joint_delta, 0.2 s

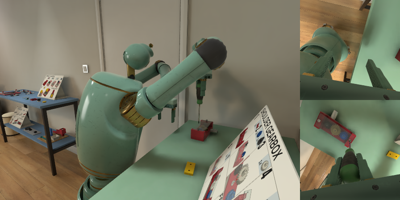R joints 154 32 -104 102 -89 115 -148, 475 -130 248, 1 0 -100, -7 -100 0, 29. L joints 136 12 -98 125 138 -88 -7, 348 5 85, -1 1 -100, 63 -78 -1, 75. Torso joints 148. Base. Camera 12 -831 399, 27 94 -22, 96 -28 -2

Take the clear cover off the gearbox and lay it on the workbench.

R530494492426473582473491 L493485500374542441421500
